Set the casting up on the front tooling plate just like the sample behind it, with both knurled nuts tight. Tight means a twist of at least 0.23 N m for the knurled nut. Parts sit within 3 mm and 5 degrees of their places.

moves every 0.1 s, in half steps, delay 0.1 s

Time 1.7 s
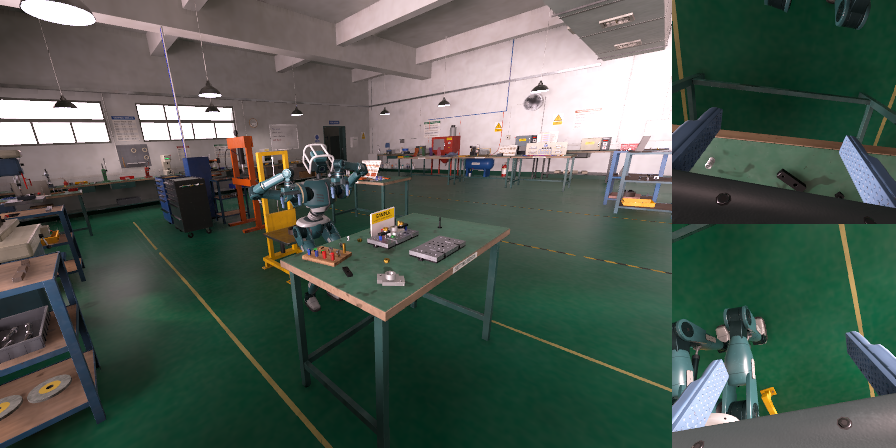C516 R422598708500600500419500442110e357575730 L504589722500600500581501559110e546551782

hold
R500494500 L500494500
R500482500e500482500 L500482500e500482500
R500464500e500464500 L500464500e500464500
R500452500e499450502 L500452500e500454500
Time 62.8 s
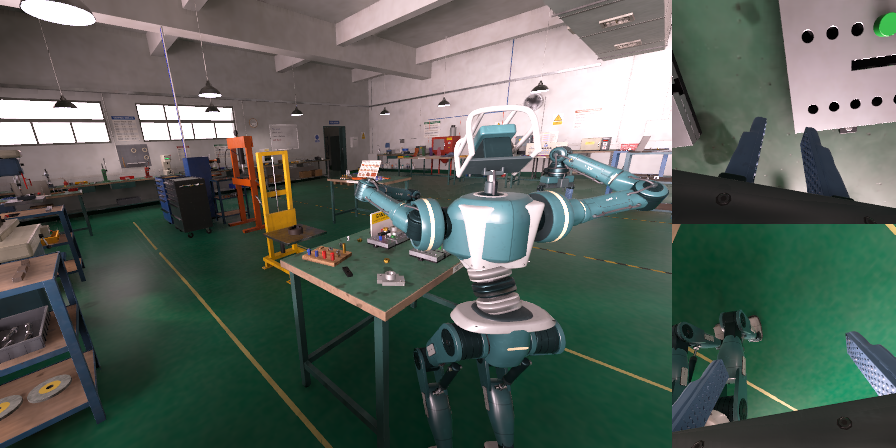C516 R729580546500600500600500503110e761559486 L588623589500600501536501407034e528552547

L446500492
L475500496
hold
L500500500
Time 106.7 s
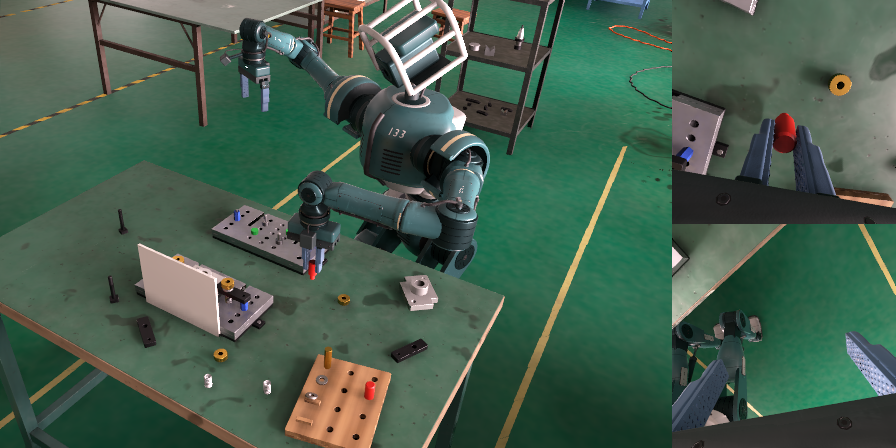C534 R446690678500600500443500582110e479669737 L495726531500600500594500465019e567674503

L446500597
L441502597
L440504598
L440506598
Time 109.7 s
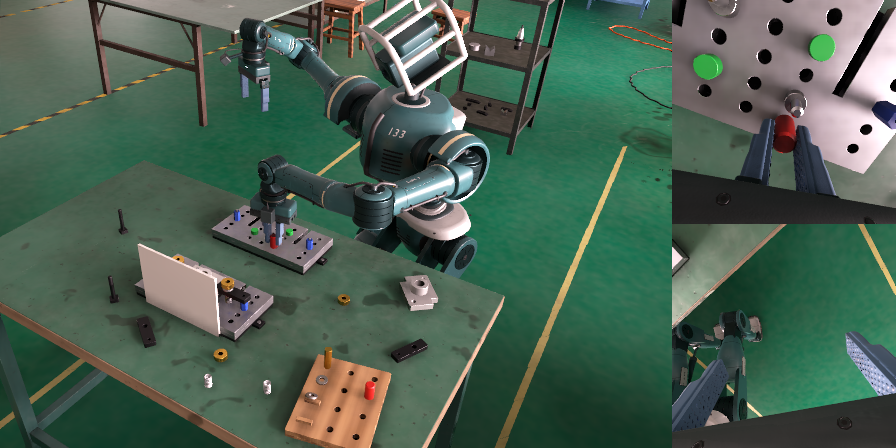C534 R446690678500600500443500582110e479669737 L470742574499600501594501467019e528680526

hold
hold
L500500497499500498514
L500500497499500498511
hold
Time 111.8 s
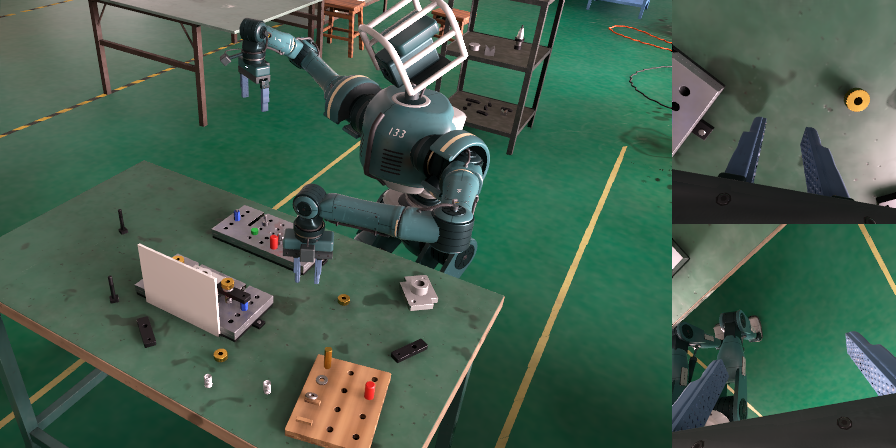C534 R446690678500600500443500582110e480669737 L495732522499600500600501498034e568676503

L550498401500480500500
L550498401499482498500
L549500400499482498500
L549500400500482500500e542496500
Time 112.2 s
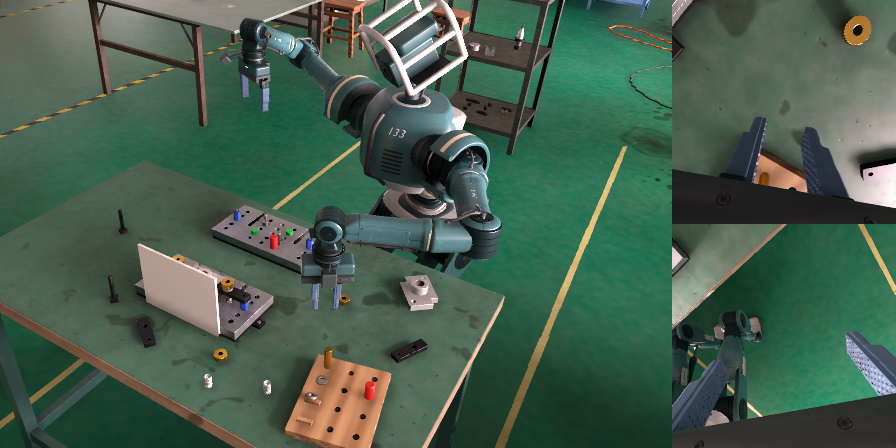C534 R446690678500600500443500582110e480669737 L506732501500600500599500512034e581678501

L549502400500482500500
L548502401498482501500
L551504398497482500500
L552506400499482498500
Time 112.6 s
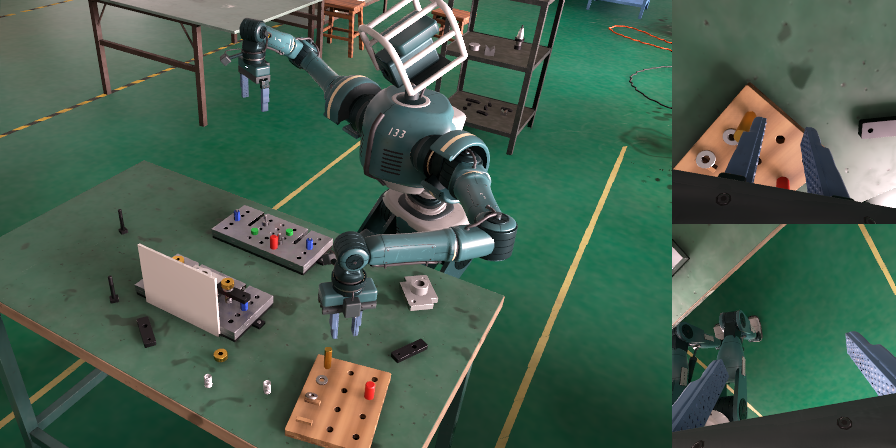C534 R446690678500600500443500582110e479669737 L516733479499600500597500525034e588678501

L549510402500482500500
L541516415500484500500
L530520438498488501500
L516518464
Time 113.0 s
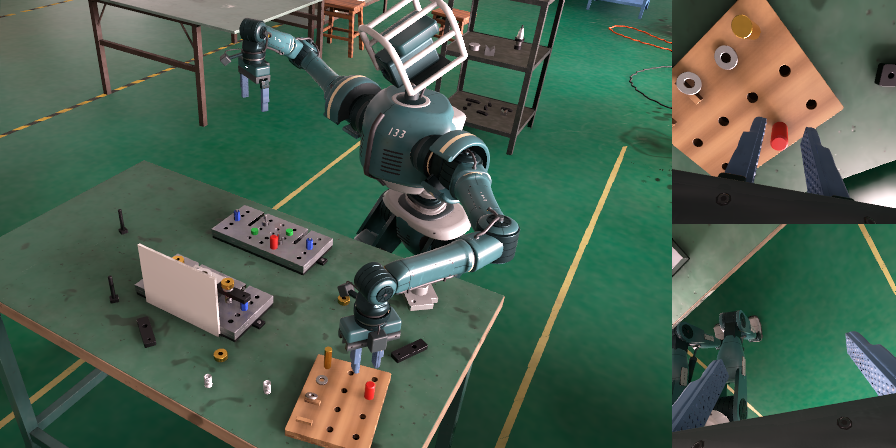C534 R446690678500600500443500582110e479669737 L527735459499600501593500538034e589679501

L507510485
hold
hold
hold
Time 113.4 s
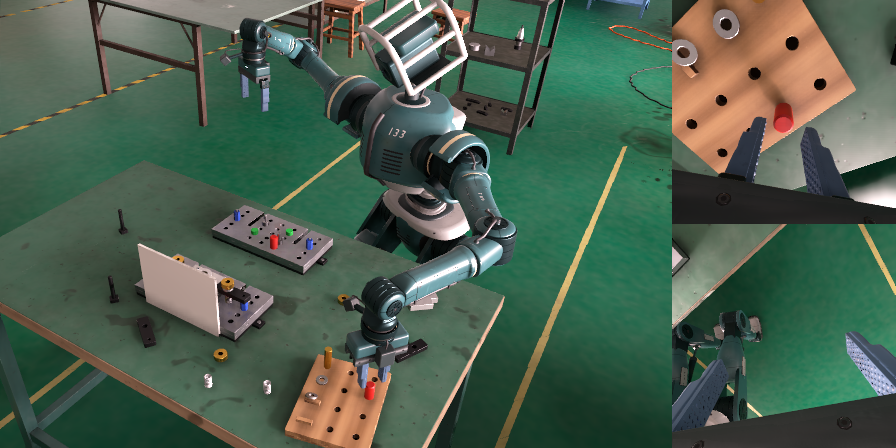C534 R446690678500600500443500582110e479669737 L529737454499600500592501540034e588680501

L498518501
L497536502499498498500
L500540503
L498530501
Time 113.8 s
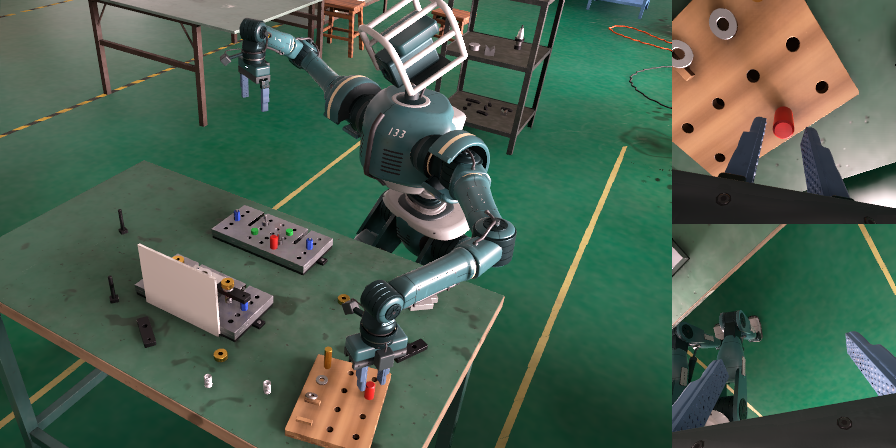C534 R446690678500600500443500582110e479669737 L529741455500600500592501540034e588682501

L500516500
L500506500
hold
L500500500500500500466
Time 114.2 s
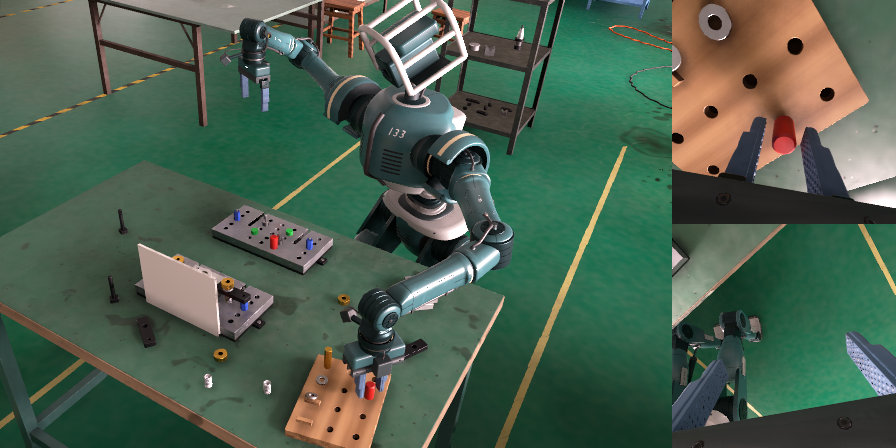C534 R446690678500600500443500582110e479669737 L528745455500600499591500541034e588683501

hold
L500500500
hold
hold
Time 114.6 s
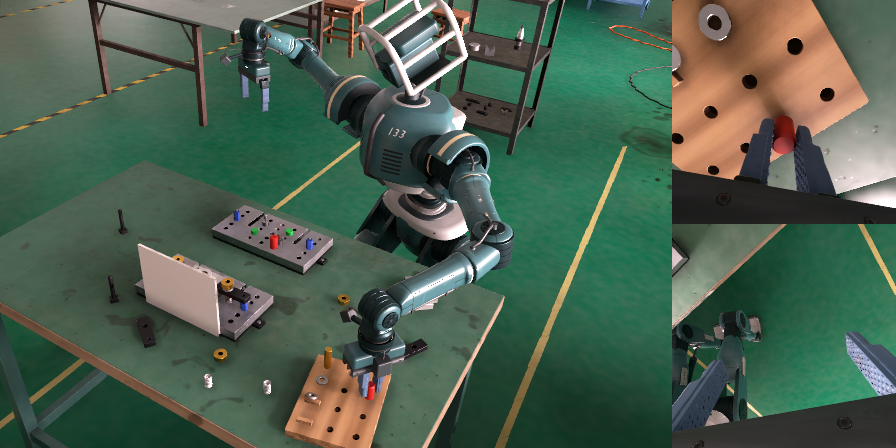C534 R446690678500600500443500582110e479669737 L529745455500600499591500541020e588683501

hold
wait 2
L500478503
L497454510
L482434534
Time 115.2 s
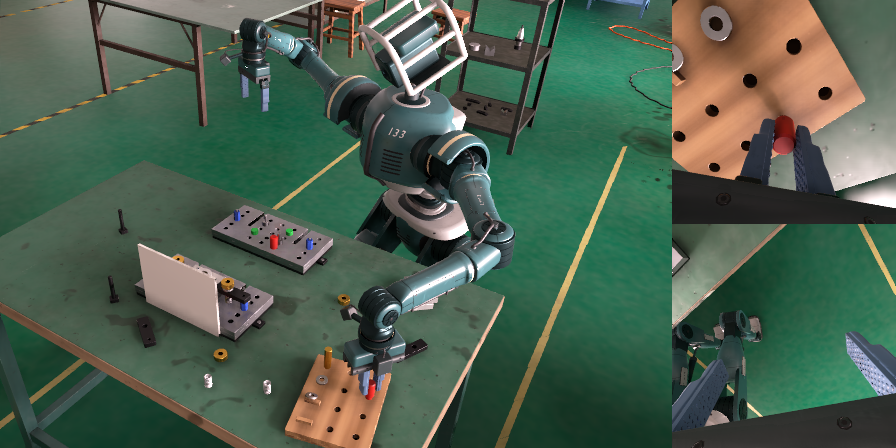C534 R446690678500600500443500582110e479669737 L528742455500600499591500541019e588683501

L465430561e507472503
L454442584e501474502
L449460594e494480502
L447476598
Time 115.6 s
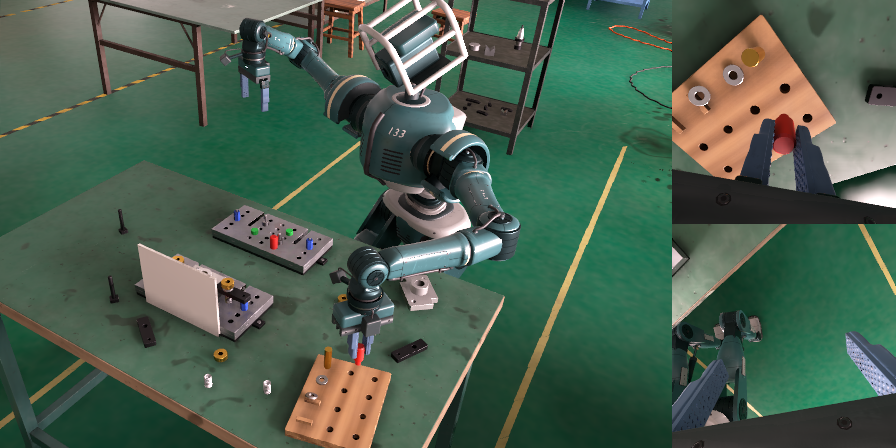C534 R446690678500600500443500582110e479669737 L521729469500600499591501541019e589677501

L445482599
L444490601503498500500
L442496599
L445498599
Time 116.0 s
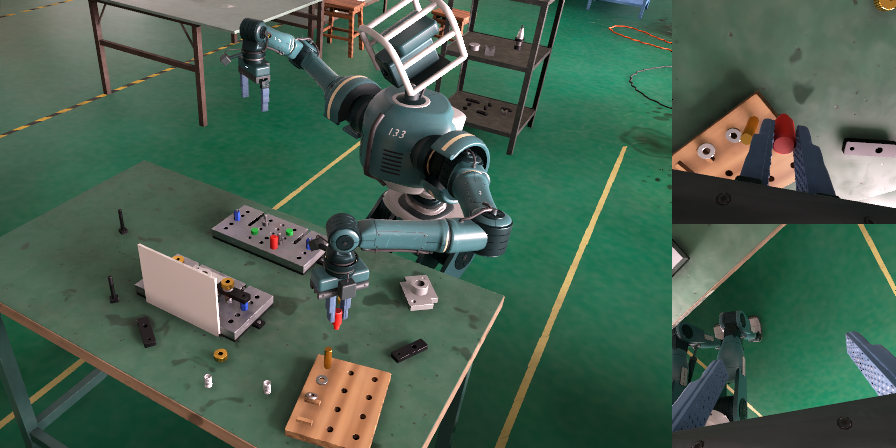C534 R446690678500600500443500582110e479669737 L510726490500600500591500541019e585675501

L448498600
L447498598e444486507
L442498599
L442498599
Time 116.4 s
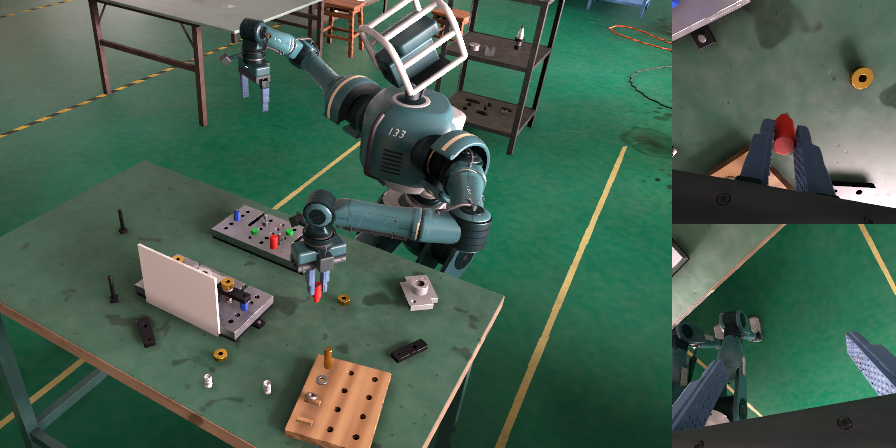C534 R446690678500600500443500582110e479669737 L498726511500600500591500541019e574674502

L445500602500498500500
L445500602
L445500602
L445502599
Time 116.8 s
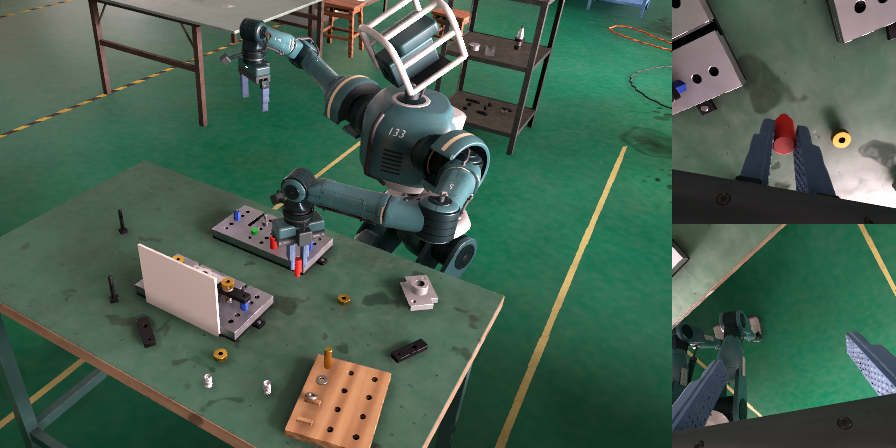C534 R446690678500600500443500582110e479669737 L486726532500600499591500542019e558672506

L445502602
L445502602e420494549
L443500603501498502500e423488557
L444500601
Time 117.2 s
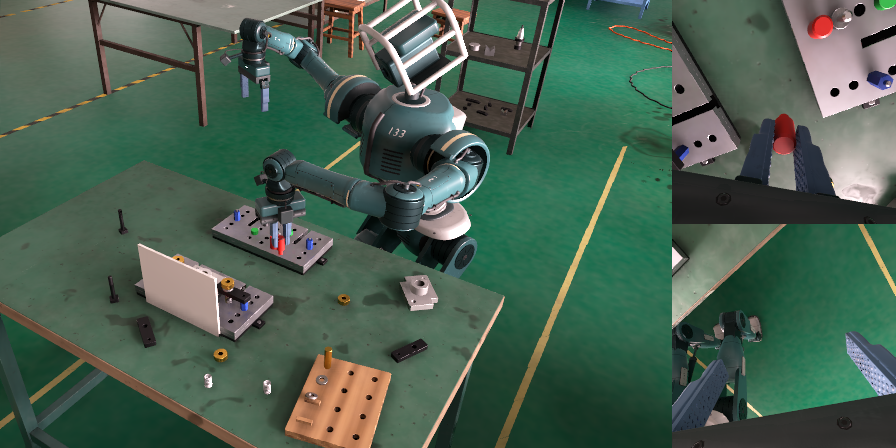C534 R446690678500600500443500582110e480669737 L475726554500600500591500542019e541672515

L446504601
L449520592
L456540580
L472552551
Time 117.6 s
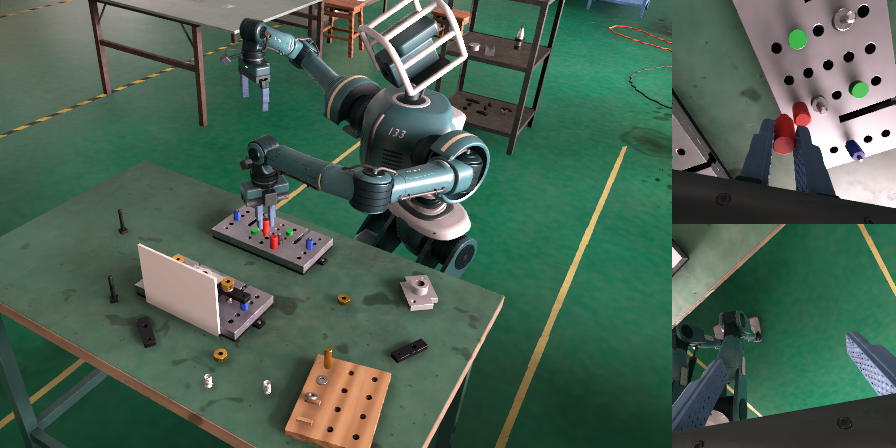C534 R446690679500600500443500582110e479669737 L464729574500600500590500543019e526671529

L487548524
L496530505
hold
L500500500
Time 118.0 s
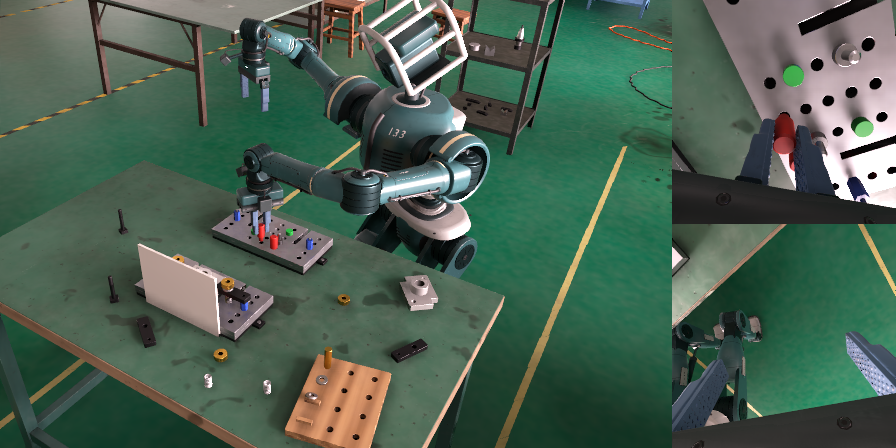C534 R446690678500600500443500582110e479669737 L461737579500600500590500543019e521676535

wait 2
L502500499
L503502498
L500504497
L500504497
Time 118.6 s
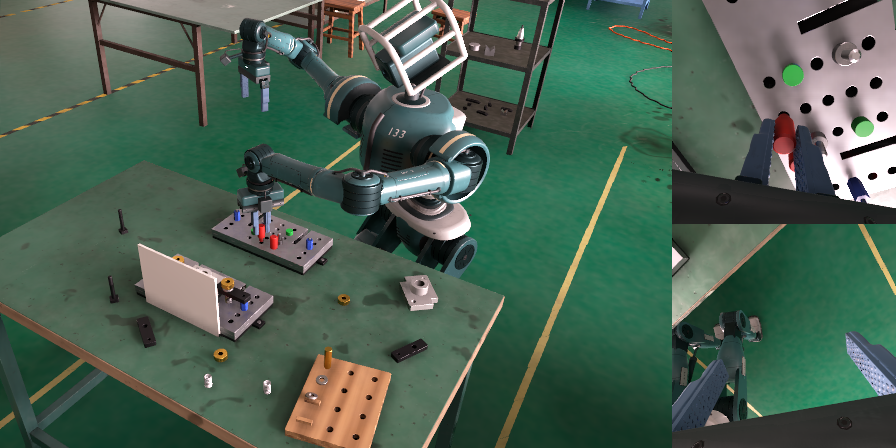C534 R446690678500600500443500582110e479669737 L461738579500600500590500543019e521676534

L500506500
L500510500
L500512500
L500510500
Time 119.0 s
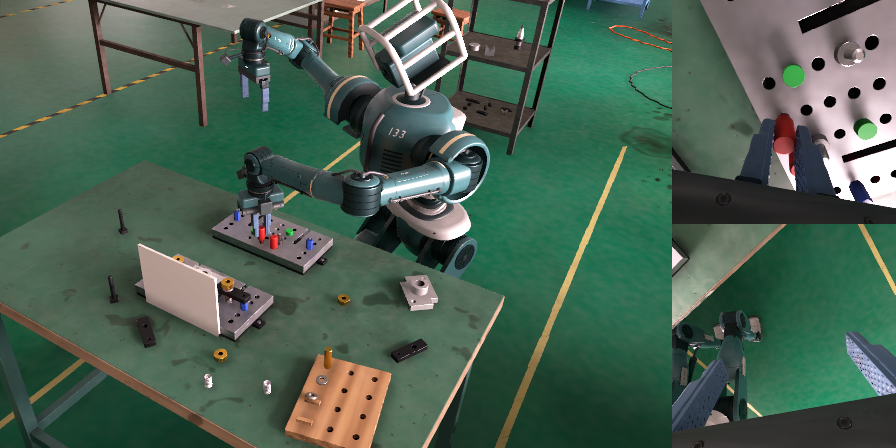C534 R446690678500600500443500582110e479669737 L461739579500600500590500543019e521677534

L500510497
L500512497
L500512497
L500510497
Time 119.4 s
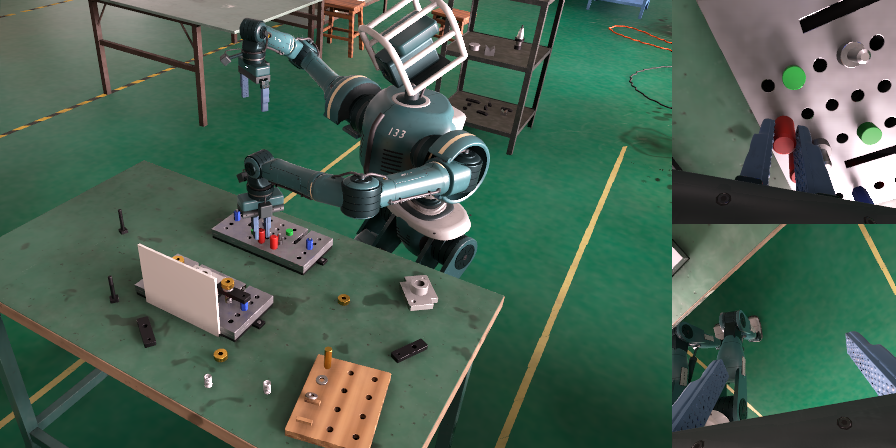C534 R446690679500600500443500582110e479669737 L461742579499600500590500543019e521679534

L500506497
hold
hold
L500504497497500500515
L500502497497500500511
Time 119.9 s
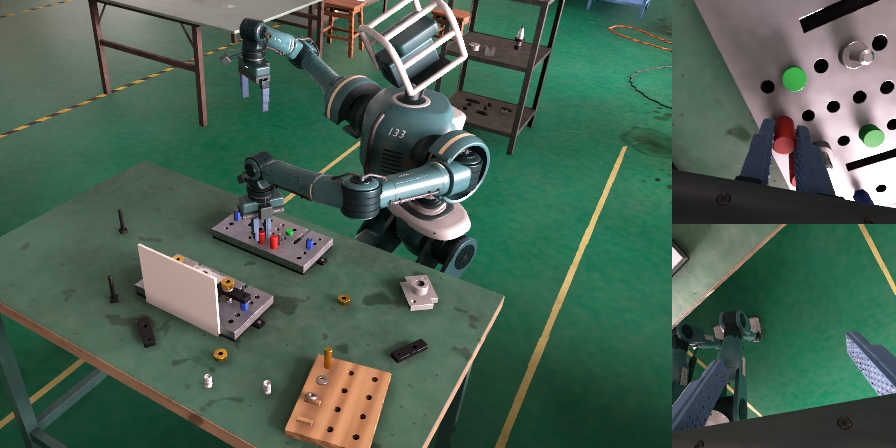C534 R446690679500600500443500582110e479669737 L461742579499600501590500543019e521679534

L500500500500500500500
hold
L500488500
L500464497
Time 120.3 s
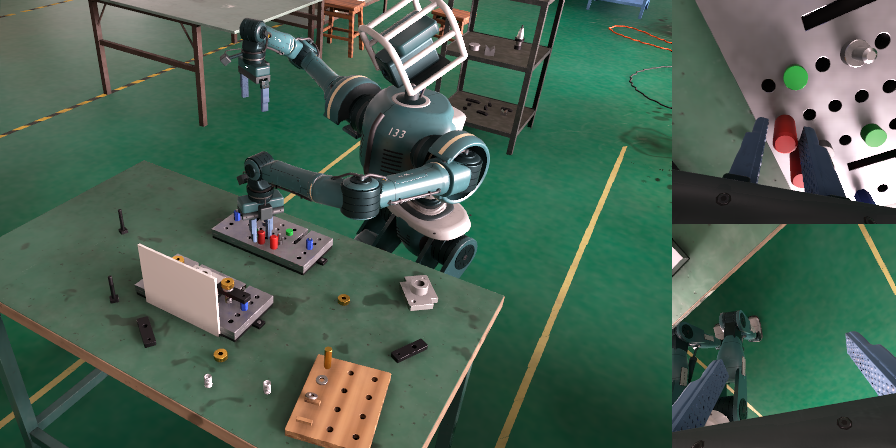C534 R446690678500600500443500582110e479669737 L461743579500600500590500543030e521679534

L509448479
L524450447
L537464418
L547484403
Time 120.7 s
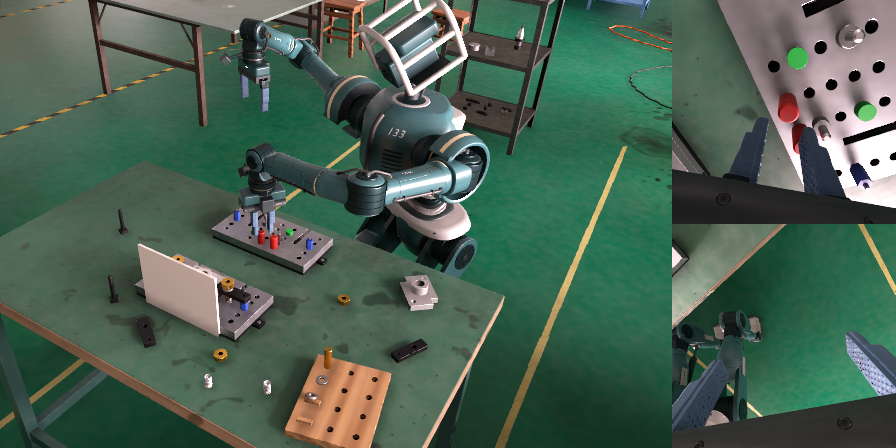C534 R446690679500600500443500582110e479669737 L463734574499600500590501543030e525675530

L548496398500502500500
L547498393
L546498392
L548500388
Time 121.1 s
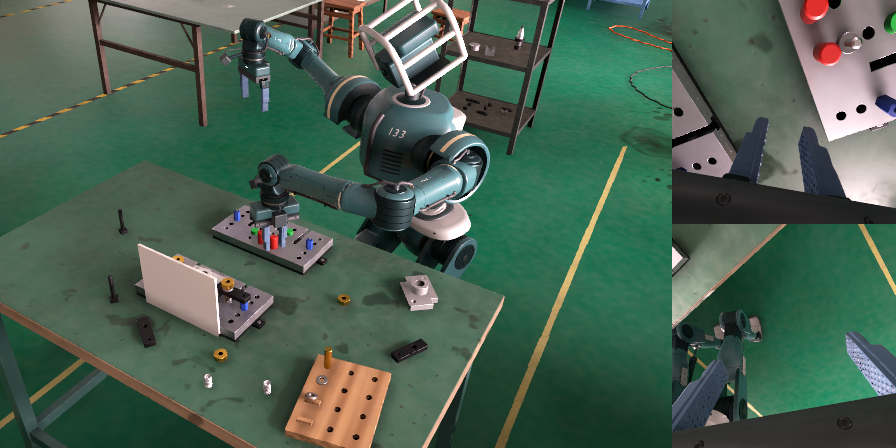C534 R446690678500600500443500582110e479669737 L473732553499600500591501542030e539674516

L547500389
L548498391499502498500e574500466
L549496392e567496473
L549496392e569500476
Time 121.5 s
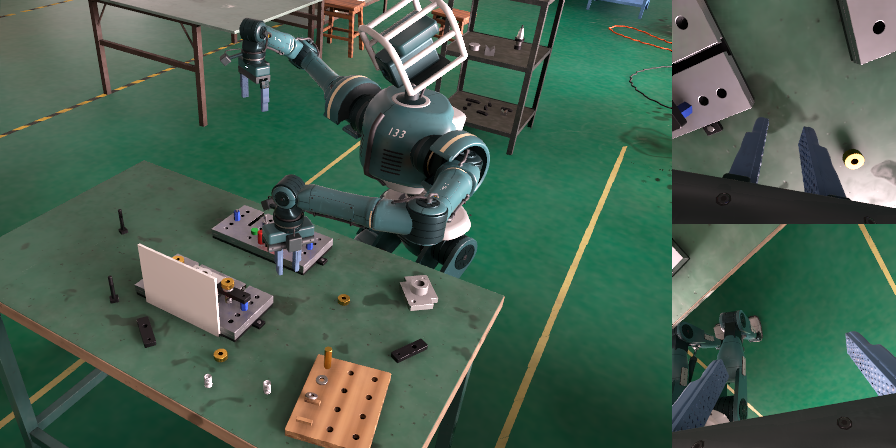C534 R446690678500600500443500582110e479669737 L483731529499600500591501542030e555675507

L548498391e562506481
L548500391e556504485
L547502393500502500500
L549502392
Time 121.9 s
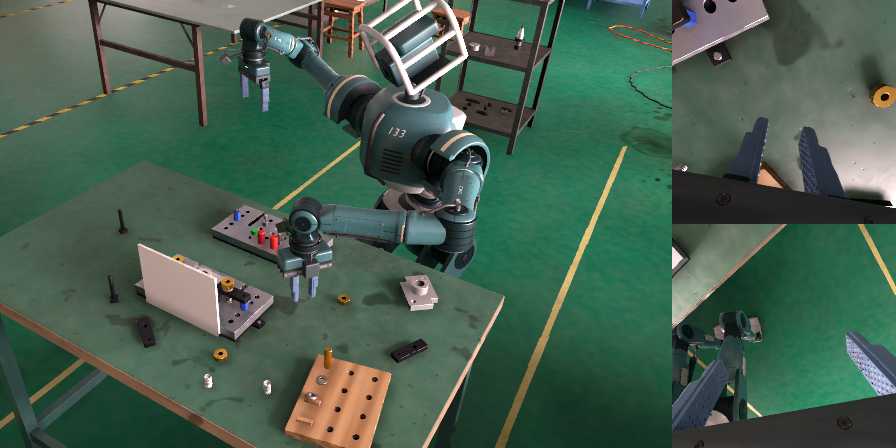C534 R446690678500600500442500582110e480669737 L494731506499600500591501541030e569675503

L550500390
L546498392
L539502409
L526510433
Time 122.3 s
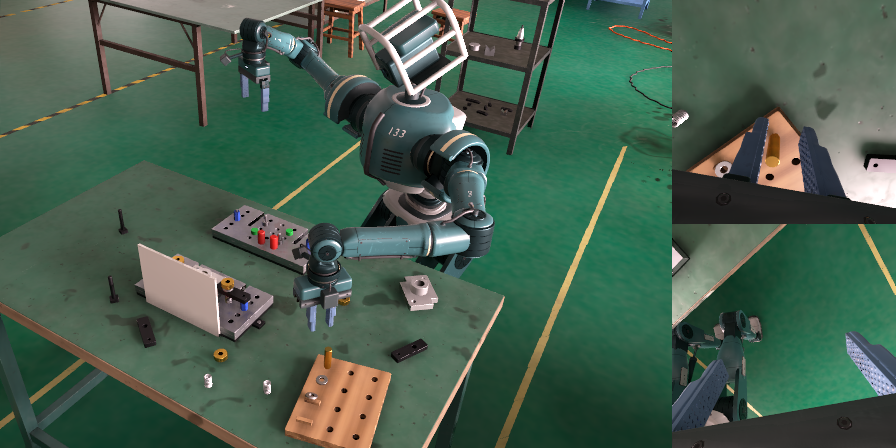C534 R446690678500600500443500582110e480669737 L503731483499600500591501541030e576677501

L514514461
hold
hold
hold
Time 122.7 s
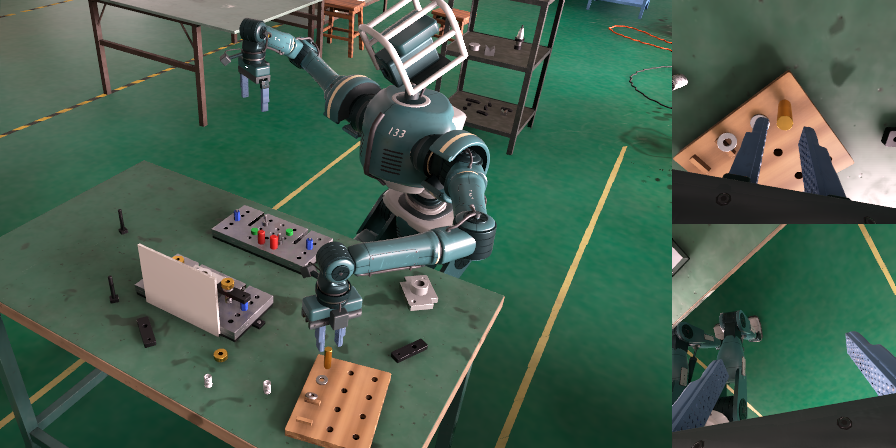C534 R446690678500600500443500582110e479669737 L507733473499600500591501541030e577678501

L500500500
L500504500
L498524501500502500500
L498544501
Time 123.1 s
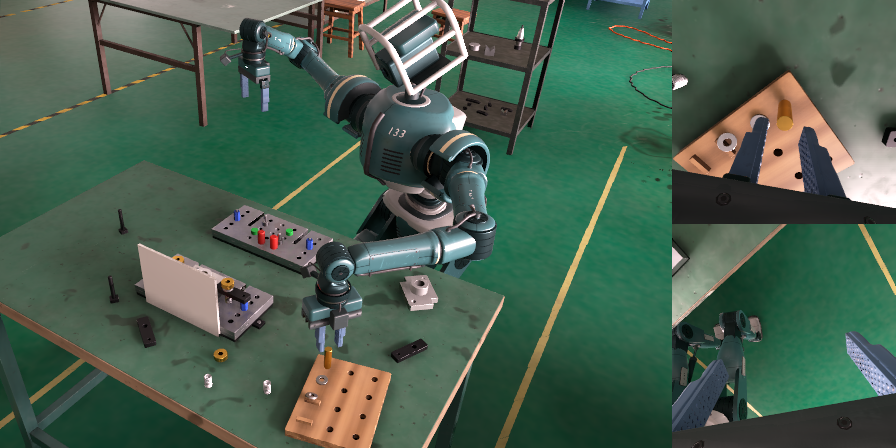C534 R446690678500600500443500582110e479669737 L507734473499600500591501541030e577678501

L500550503
L500540503
L501522502
L500506500
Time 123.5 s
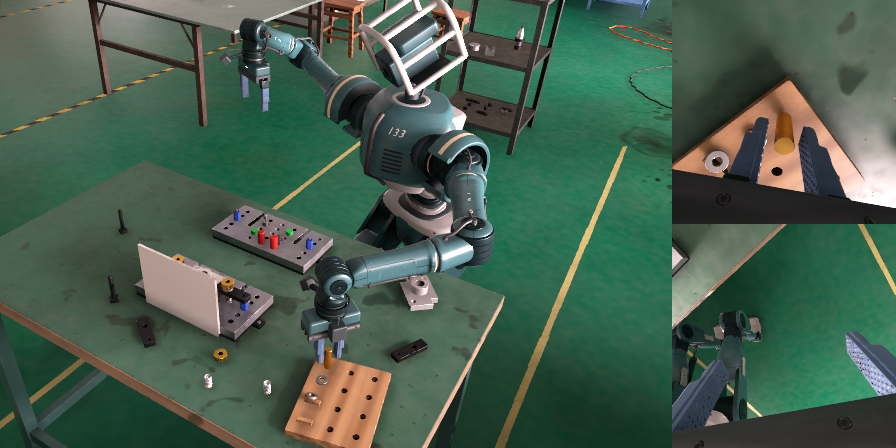C534 R446690678500600500443500582110e479669737 L507743474499600500592501540030e577681501

hold
L500500500500500500470
hold
hold
hold
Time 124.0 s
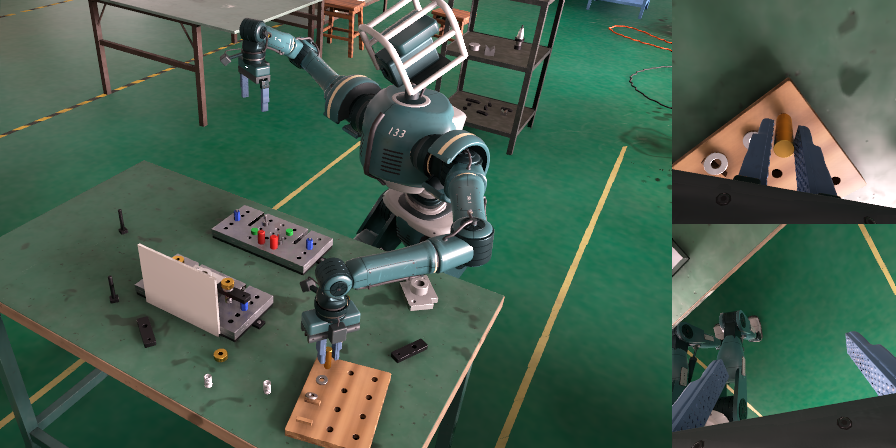C534 R446690678500600500443500582110e479669737 L507743474499600500592501540016e577682501

hold
hold
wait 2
L500478500
L505454507
